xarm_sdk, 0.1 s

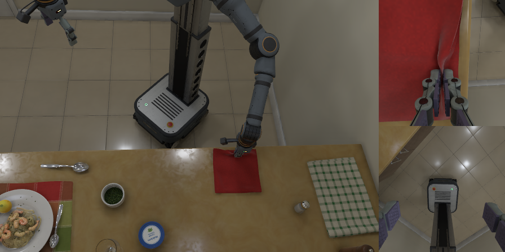R 607 27 502, 0 0 -100, 0 -100 0, 106. L 313 651 23, -1 -1 -100, -73 -68 2, 3. Camera 918 759 1295, -39 -24 -89, -66 75 8
right.set_servo_cartesian([606.6, 27.0, 501.5, 179.9, 0.1, 0.0])
right.set_gripper_position(850)
left.set_servo_cartesian([313.4, 650.8, 23.3, 178.9, -0.1, -46.9])
left.set_gripper_position(26)

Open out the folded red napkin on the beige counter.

right.set_servo_cartesian([606.7, 27.1, 501.5, 179.9, 0.1, 0.0])
left.set_servo_cartesian([315.2, 652.3, 32.3, 178.9, -0.1, -46.9])
left.set_gripper_position(0)
